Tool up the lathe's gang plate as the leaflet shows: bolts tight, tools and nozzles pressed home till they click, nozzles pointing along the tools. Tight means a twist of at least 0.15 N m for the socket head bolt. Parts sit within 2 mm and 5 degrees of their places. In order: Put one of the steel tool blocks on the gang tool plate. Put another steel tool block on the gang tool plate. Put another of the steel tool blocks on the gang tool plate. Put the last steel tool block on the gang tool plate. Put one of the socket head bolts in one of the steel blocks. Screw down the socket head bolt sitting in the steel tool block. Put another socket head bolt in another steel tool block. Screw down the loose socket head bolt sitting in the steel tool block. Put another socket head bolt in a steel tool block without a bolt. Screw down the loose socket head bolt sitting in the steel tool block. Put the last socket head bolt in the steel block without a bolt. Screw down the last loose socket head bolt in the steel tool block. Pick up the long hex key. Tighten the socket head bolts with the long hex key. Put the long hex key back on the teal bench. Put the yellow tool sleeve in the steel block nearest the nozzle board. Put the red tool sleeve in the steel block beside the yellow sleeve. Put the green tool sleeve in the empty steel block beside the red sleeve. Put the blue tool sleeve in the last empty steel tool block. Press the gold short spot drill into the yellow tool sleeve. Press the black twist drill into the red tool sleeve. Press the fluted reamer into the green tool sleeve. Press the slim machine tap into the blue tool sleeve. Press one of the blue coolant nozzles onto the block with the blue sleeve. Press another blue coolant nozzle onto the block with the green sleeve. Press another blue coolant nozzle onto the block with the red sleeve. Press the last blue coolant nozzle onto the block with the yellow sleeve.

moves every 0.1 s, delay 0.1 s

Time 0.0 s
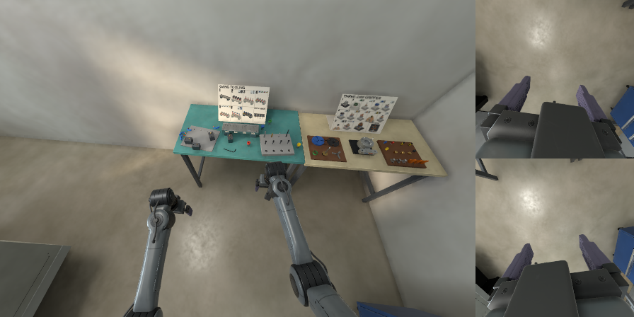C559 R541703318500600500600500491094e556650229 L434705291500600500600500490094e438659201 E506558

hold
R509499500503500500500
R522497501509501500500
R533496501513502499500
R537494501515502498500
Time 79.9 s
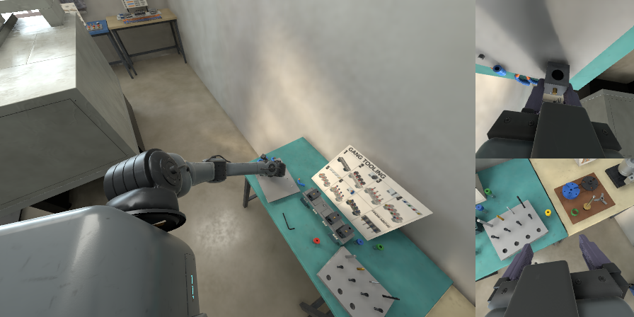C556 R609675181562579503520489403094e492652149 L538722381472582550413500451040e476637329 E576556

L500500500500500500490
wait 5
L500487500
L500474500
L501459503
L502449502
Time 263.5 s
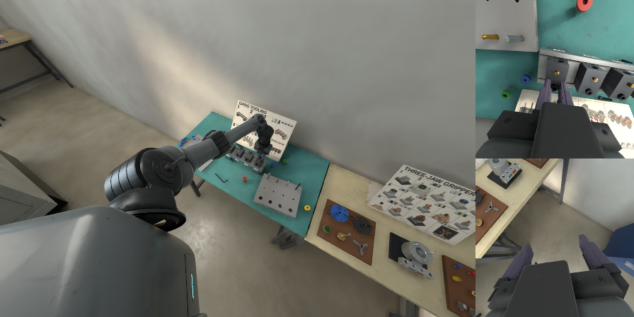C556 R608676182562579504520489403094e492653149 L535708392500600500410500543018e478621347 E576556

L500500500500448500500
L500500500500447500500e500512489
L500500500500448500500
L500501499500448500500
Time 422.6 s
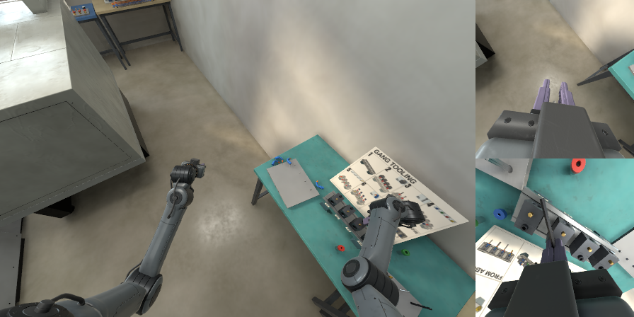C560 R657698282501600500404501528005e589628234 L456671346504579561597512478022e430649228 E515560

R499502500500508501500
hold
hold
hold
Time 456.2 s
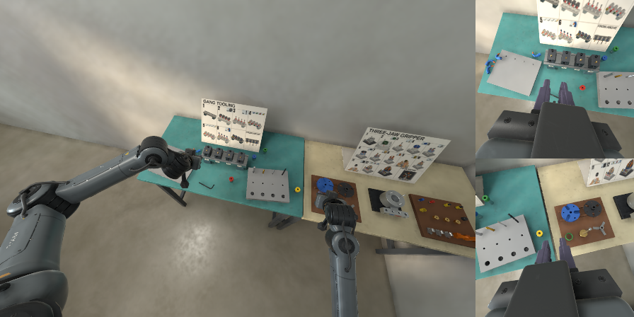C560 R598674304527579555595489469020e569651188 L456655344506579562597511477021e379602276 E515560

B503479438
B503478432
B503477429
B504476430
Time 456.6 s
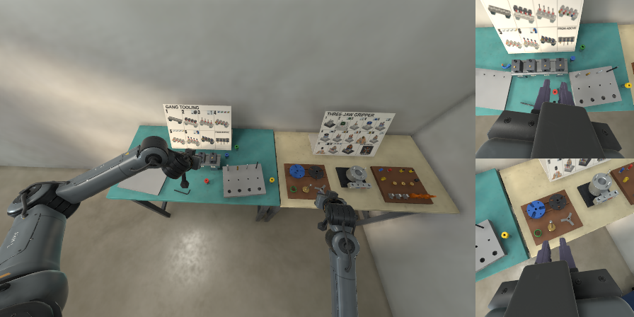C560 R600673303528579555594489468020e568650188 L458653345507579561596511475021e378600276 E515560

B504477434
B504480439
B503483448
B503487460
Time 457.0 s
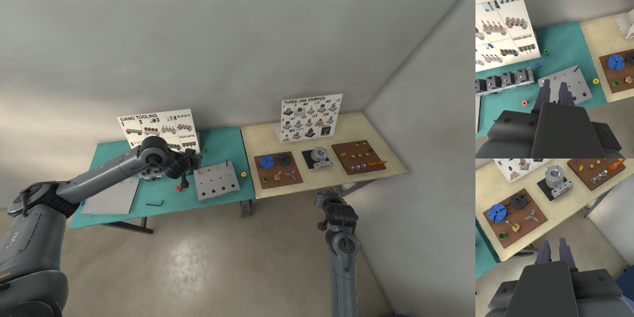C559 R600673306527579555594489469020e569651191 L458654348506579561596511476021e380601280 E515560

B502491473
B501496487
hold
hold
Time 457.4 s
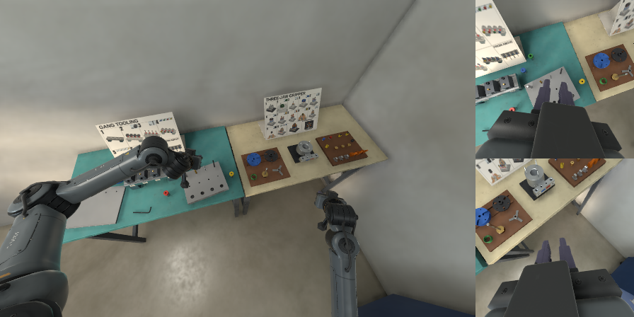C560 R592675306526579556595489471020e564652188 L450656345505579562597511478021e375603277 E515560

hold
hold
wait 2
R500501500 L500501500
R500505500e500505500 L500505500e500505500
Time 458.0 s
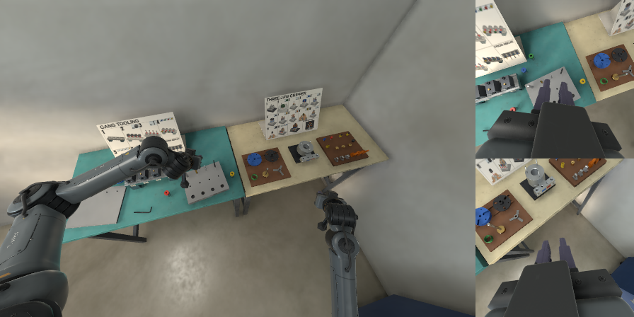C560 R592675306526579556595489471020e565652188 L450656345505579562597511478021e375603277 E515560

R500512500e500512500 L500512500e500512500
R500518500e500518500 L500518500e500518500
R500523500e500520499 L500523500e499521499
R500525500e501520499 L500525500e499522498
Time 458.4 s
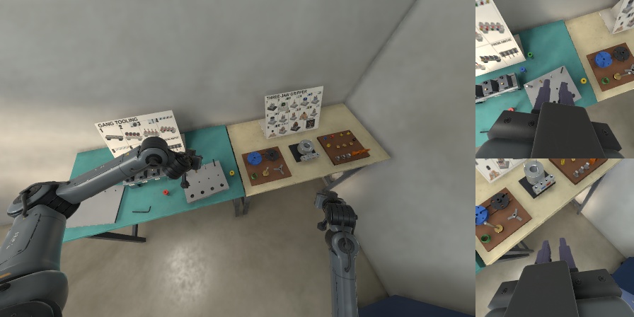C559 R596675306526579556595489472020e570651187 L453655342504579562597511479021e379602274 E515560

R500522499e500520499 L500522500e499520499
R500521500e500520499 L500520500e500520500
R500520500e500520500 L500520500e500520500
R500519500e500520500 L500519500e500520500
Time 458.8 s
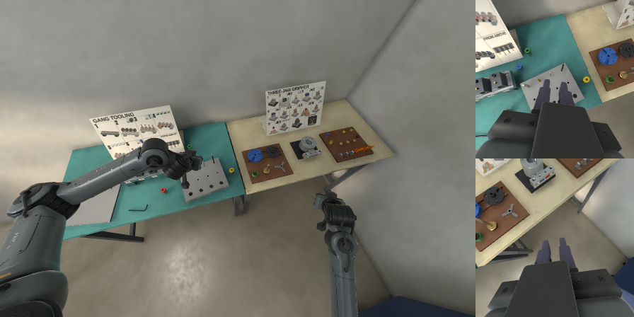C560 R597680304526579556595489471020e571655185 L455661341504579562597511478021e380606273 E515560

R500519500e500520500 L500519500e500520500
R500519500e500520500 L500519500e500520500
R500519500e500520500 L500520500e500519500
R500518500e500520501 L500518500e500519501
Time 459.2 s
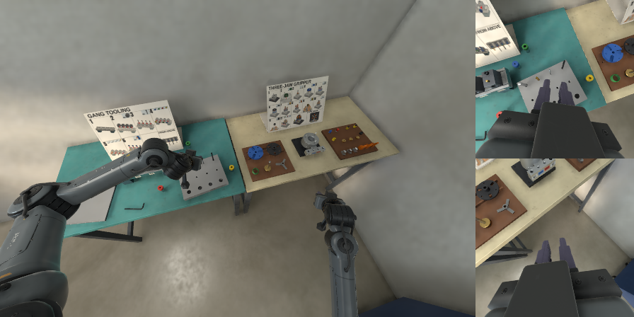C559 R595679305526579556595489471020e568654187 L452659343505579562597511478021e378605275 E515560

R500514500e499520502 L500513500e501518502
R500507500e499513502 L500507500e501511502
hold
hold
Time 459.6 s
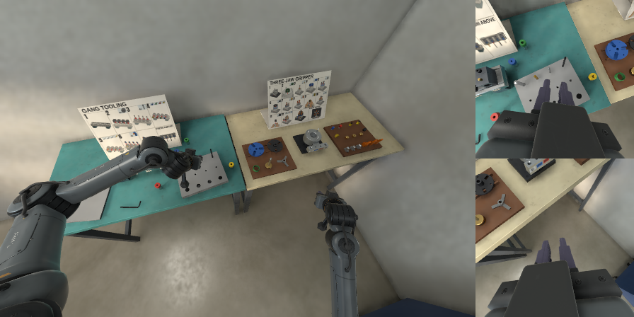C560 R600676305526579556595489471020e573653187 L457656343505579562597511478021e383603275 E515560

hold
hold
L512507504498505500537
L525515508497510499500
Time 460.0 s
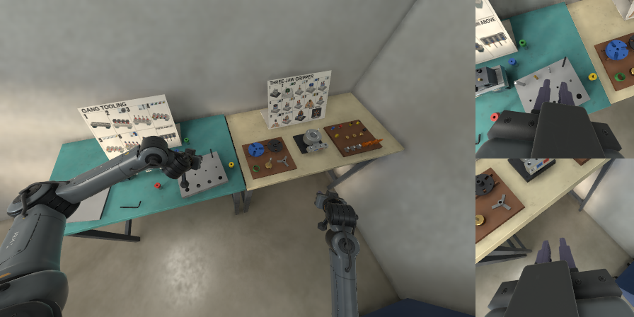C560 R600675305526579556595489471020e573652187 L457656343505579562597511478021e383603275 E515560

L536521511496514499500
R500500500 L542526512495518499500
L546527514494519498500
L546528514494519498500
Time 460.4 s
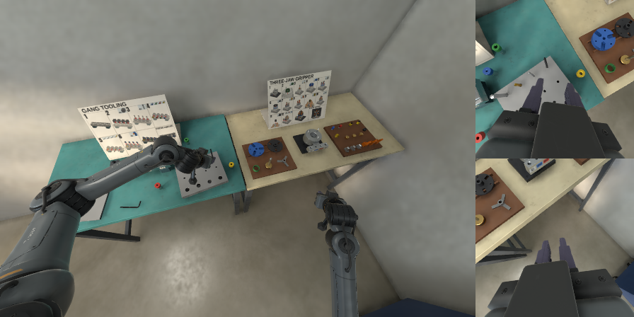C560 R600675305526579556595489471020e573652187 L472665348518582554590508458052e390607279 E515560

L546527514494519499500
L543526513495518499500
L529522509497513499500e526502511
L513518504498506499500
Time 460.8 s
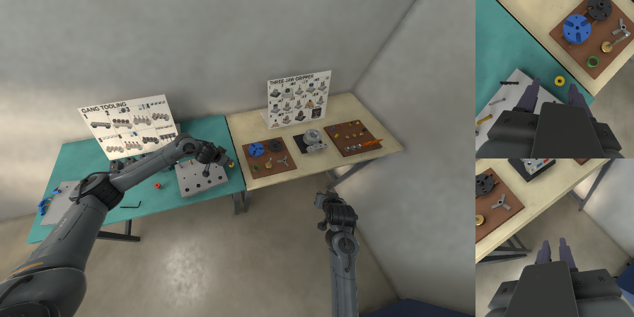C560 R600675305526579556595489471020e573652187 L492677354532586539575502434058e406612286 E515560

L504511501499502500500
L502506500500501500500
L501503501
hold
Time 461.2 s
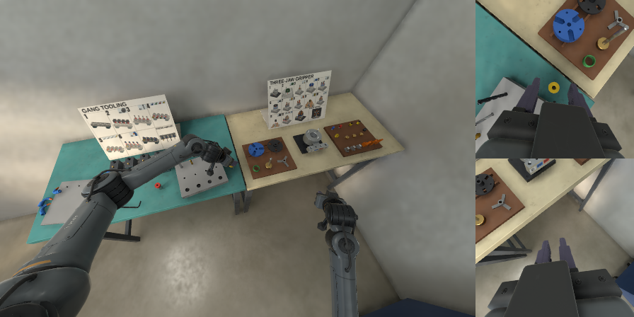C560 R600675305526579556595489471020e573652187 L496683355535587535571500429058e410613287 E515560

hold
hold
L500507499500500500486
L500515498
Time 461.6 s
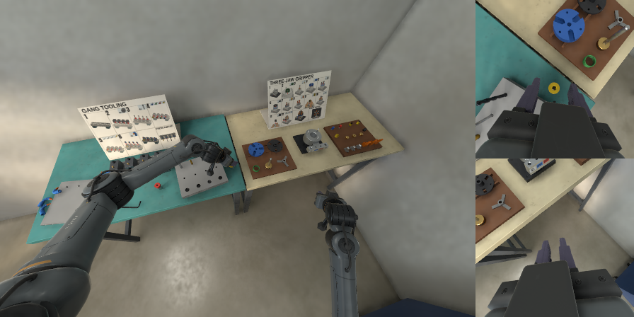C560 R600675305526579556595489471020e573652187 L496683355535587536571500429058e410613287 E515560

L500518497
L500516499
L500514500
L501512500
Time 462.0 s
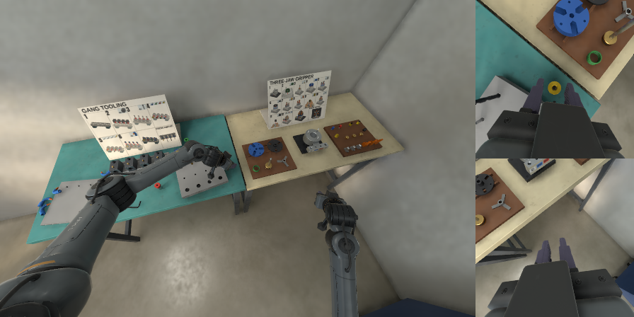C560 R600675305526579556595489471020e573652187 L496691354535587535571500429044e411616286 E515560

L500508500
L500503500
hold
hold
L500501500499500500460
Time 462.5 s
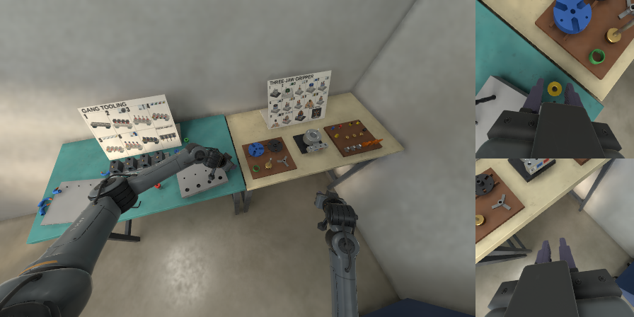C560 R600675305526579556595489471020e573652187 L496693354535587535571500429044e412617285 E515560

L500500500499500500460
L500499500500500500460
hold
hold
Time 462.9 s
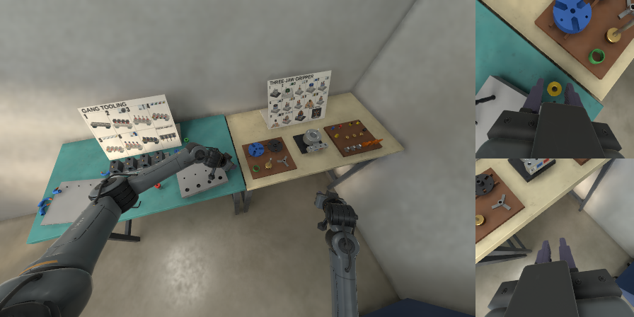C560 R600675305526579556595489471020e573652187 L496693354535587535571500429044e413617285 E515560

L500500500500500500469
hold
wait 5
L500488501
L498476500501501500500
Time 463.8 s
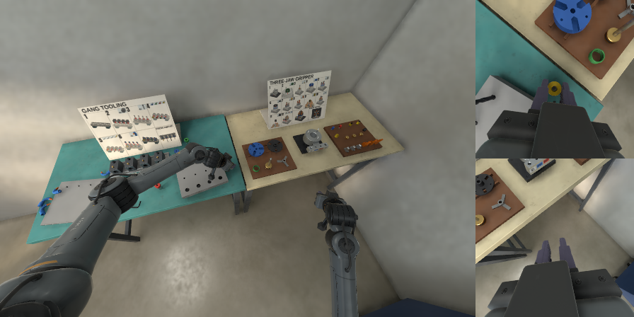C560 R600675305526579556595489471020e573652187 L496693354535587535571500429027e413617285 E515560

L487470495504505504500
L475473488507510509500
L464485483511514512500
L457497480513517515500
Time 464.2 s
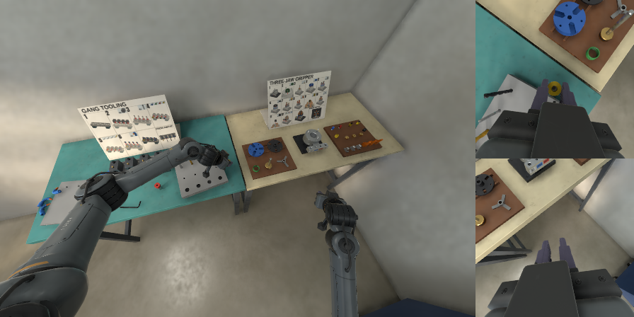C560 R600675305526579556595489471020e573652187 L490682352532587538565509424027e405612285 E515560

L454503478514517516500e459483483
L453502480514517516500
L452501483512517517500
L452502484511516518500
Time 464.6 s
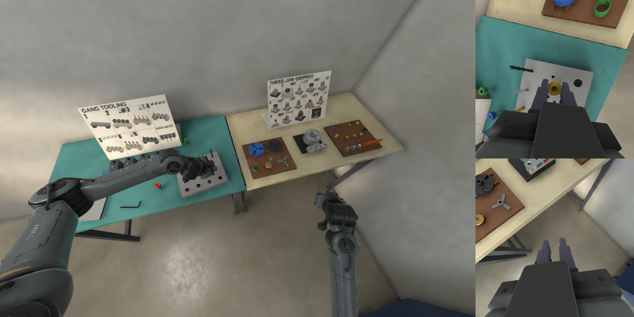C560 R600675305526579556595489471020e573652187 L470682343523584549538539416027e386605277 E515560

L452502485511515518500
L450502486510515518500
L449501488509515518500
L450501489509515518500
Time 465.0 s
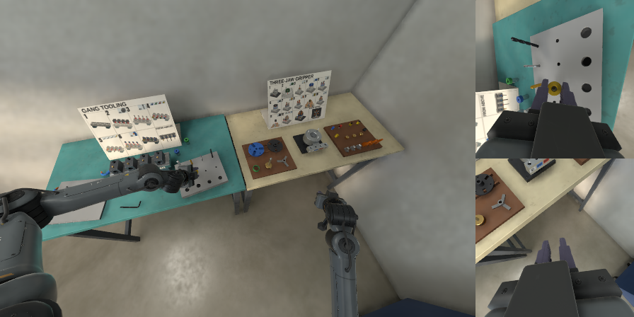C560 R600675305526579556595489471020e573652187 L448682336513581558504558419027e372596267 E515560

L450501488509514519500
L450501488508514520500
L450501488507513520500
L450501489507513520500
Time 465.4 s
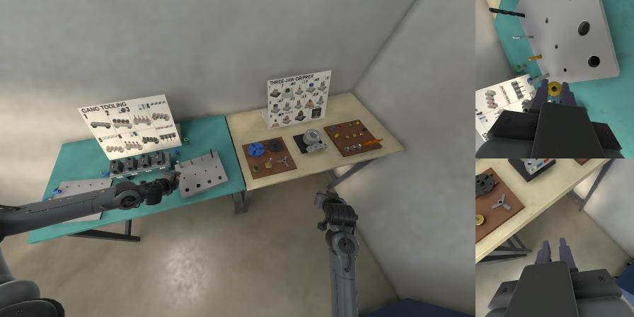C560 R600675305526579556595489471020e573652187 L426683330504575566468563429027e363587256 E515560

L450500489506513521500
L450500490506512521500
L449500491506511521500
L449501492505510521500
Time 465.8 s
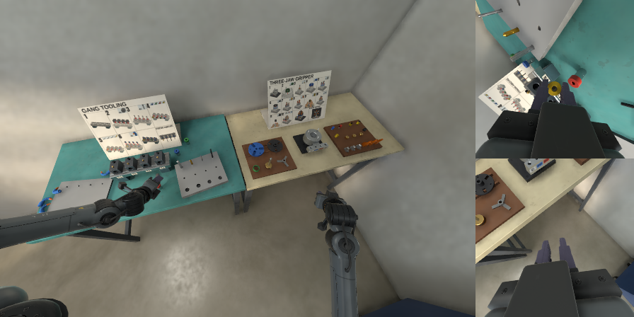C560 R600675305526579556595489471020e573652187 L404683325494568573437554444027e358580248 E515560

L449501493504510521500
L449500495503509520500
L449500496502508520500
L449500496502508521500
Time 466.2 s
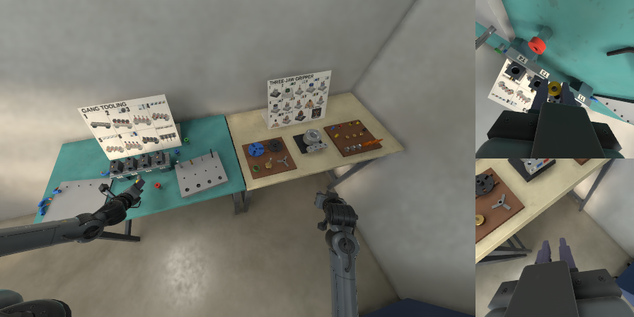C560 R600675305526579556595489471020e573652187 L381683322485561578415533458027e356576244 E515560

L449500495503508520500
L452500497503508519500
L466500502502505513500
L482500507501502507500
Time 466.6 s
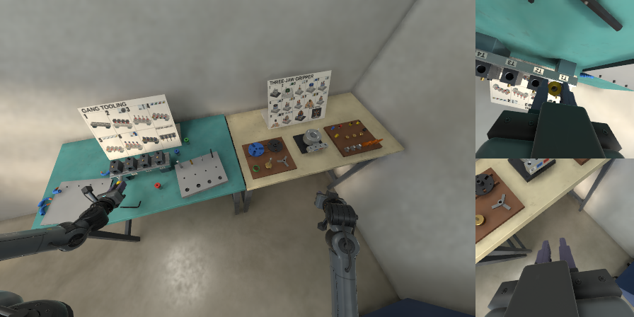C560 R600675305526579556595489471020e573652187 L358684320478552583405506471027e356576243 E515560

L492500507500501503500
L496500504
hold
hold
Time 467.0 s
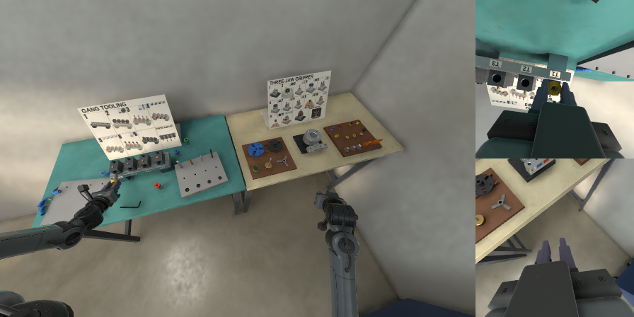C560 R600675305526579556595489471020e573652187 L353684323477550583404500473027e356577243 E515560

hold
L499500500500500501500
hold
hold
hold
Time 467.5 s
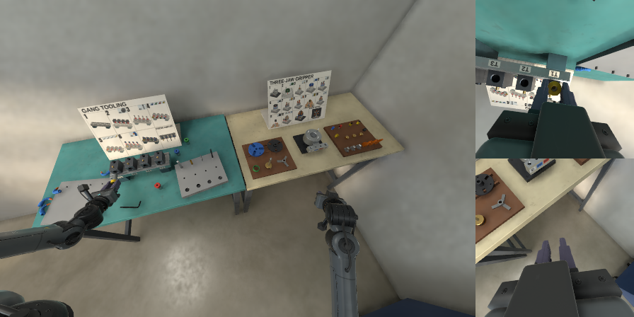C560 R600675305526579556595489471020e573652187 L353684323477550583404500473027e356577243 E515560

L500499501
L500499504
L499499506501501500500
L498499506
L498498505
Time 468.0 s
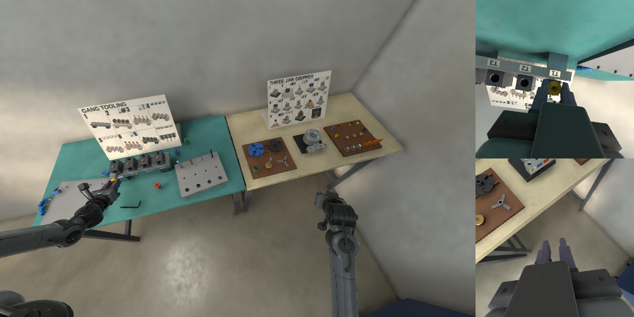C560 R600675305526579556595489471020e573652187 L352684325477550584403500474027e356577243 E515560

L499499505
L499499506
L499499506
L498499505
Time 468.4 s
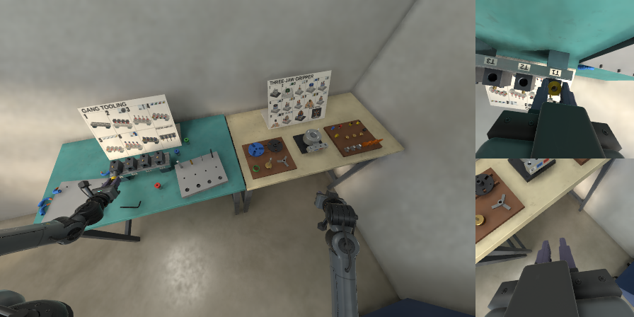C560 R600675305526579556595489471020e573652187 L352683327477550584403500474027e356578244 E515560

L498500505
L498500506
L498500505500500500500
L498500505
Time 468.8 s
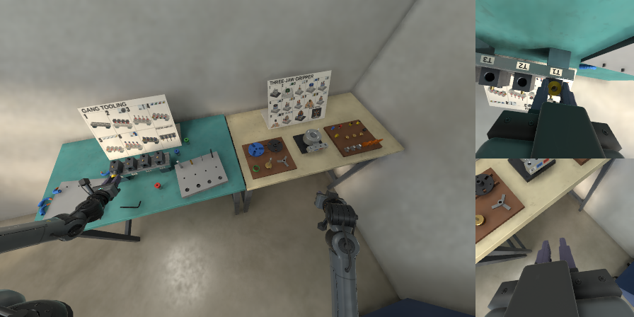C560 R600675305526579556595489471020e573652187 L351683329478550584403500474027e356578244 E515560

L498500505
L498500505
L498500505
L498500506
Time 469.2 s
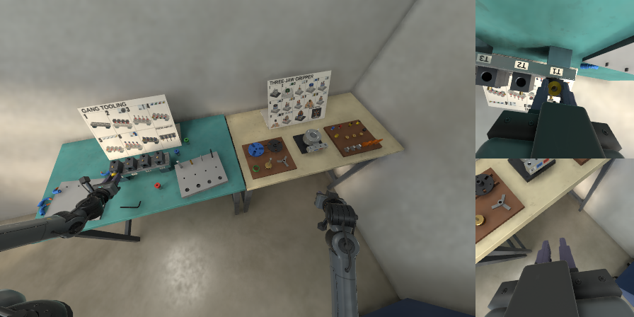C560 R600675305526579556595489471020e573652187 L350683332478550584403500475027e356579244 E515560

L498500506
L498500505
L498500505
L498500505
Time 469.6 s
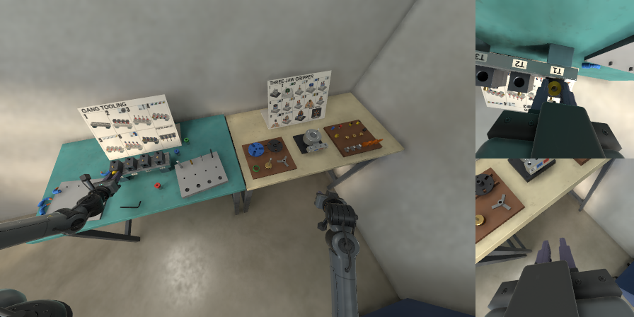C560 R600675305526579556595489471020e573652187 L350683334478550584403500474027e357579245 E515560

hold
L499500500
hold
hold
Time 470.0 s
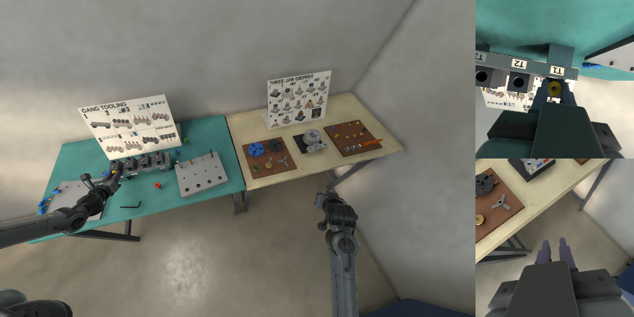C560 R600675305526579556595489471020e573652187 L350683335478550584403500475027e357579245 E515560

hold
hold
hold
L499500500500500500515
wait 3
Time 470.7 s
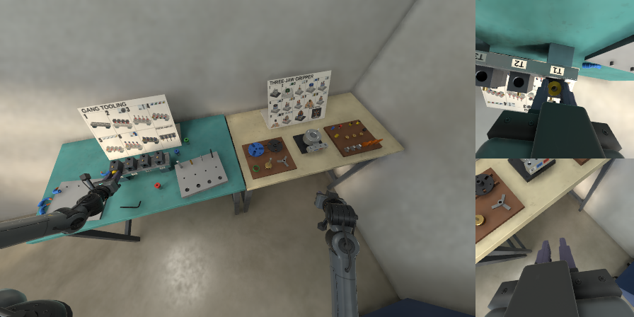C560 R600675305526579556595489471020e573652187 L350683335478550584403500475027e357579245 E515560

hold
hold
L502497496
L505492486
